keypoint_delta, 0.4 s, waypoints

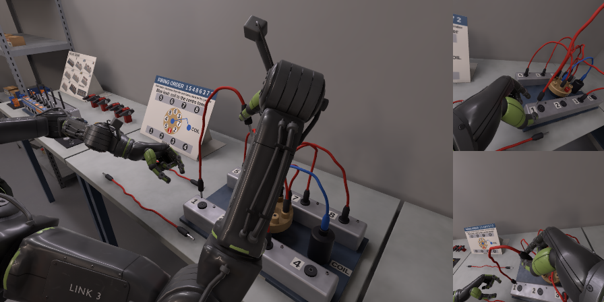R 42 210 512, -55 59 59, 74 2 67, 4, tips 13 33 124, 16 58 126, 6 46 62, -10 43 56, -22 43 50. L -158 438 627, 60 63 -48, -65 4 -76, 22, tips 15 -22 125, 15 -72 126, 6 -44 75, -10 -40 66, -21 -39 59. Base. Camera 602, -1 50 86, 100 2 0

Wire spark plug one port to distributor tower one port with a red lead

R500500500503500503497500497t504522492i504477491m500500500r500500500l500500500 L519504503502499503496500496t499500499i500500500m500500500r500500500l501500500 B500500500
